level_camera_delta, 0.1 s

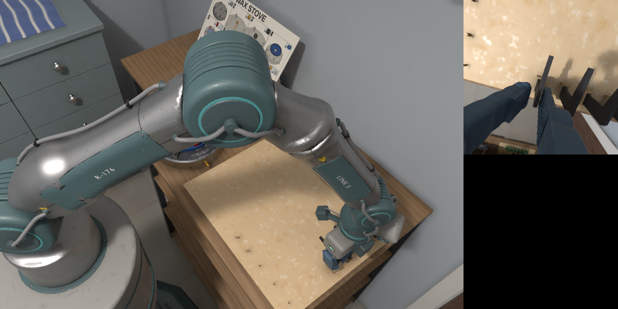R 246 819 343, 0 100 0, 82 0 58, 16. Camera 893, 0 78 62, 100 1 0

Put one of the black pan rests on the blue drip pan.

R498501499
